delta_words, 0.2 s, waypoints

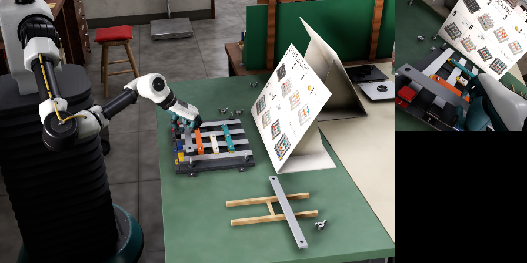R -77 813 1371, -2 100 4, 99 2 13, 9, tips 18 30 108, 18 62 108, 7 45 63, -10 43 56, -22 41 51. Base. Camera 877, -3 51 86, 100 5 0

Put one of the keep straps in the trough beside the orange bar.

R down 2 away 1 tipaway 2 ccw 1 tipleft 1 close 9t501517489i504483490m500500500r500500500l500500500 B500500500
